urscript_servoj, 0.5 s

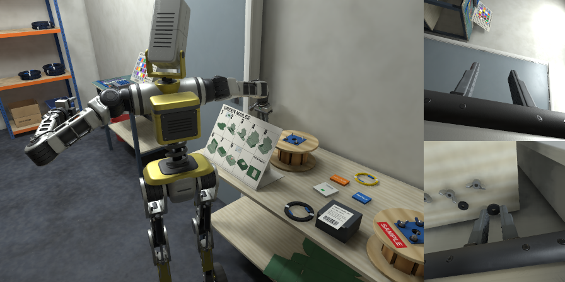R joints 57 65 -76 40 82 -60 50, 418 -676 860, 7 -24 -97, 95 31 0, 20. L joints -52 57 47 120 -26 20 4, 419 394 1129, 91 -41 0, 0 0 100, 50. Torso joints 479. Base. Camera -1119 223 1620, 84 -29 -46, -34 -94 -2
servoj([1.0007, 1.1415, -1.3245, 0.7051, 1.4310, -1.0507, 0.8699]) # right
rq_move(209) # right
servoj([-0.9099, 0.9934, 0.8194, 2.0898, -0.4542, 0.3497, 0.0767]) # left
rq_move(139) # left
set_torso([0.479])
set_base([0.000, 0.000, 0.0000])

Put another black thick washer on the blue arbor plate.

servoj([1.0160, 1.4133, -1.2976, 1.0959, 1.4120, -1.1509, 0.9964]) # right
rq_move(255) # right
set_base([0.000, 0.000, -0.0003])
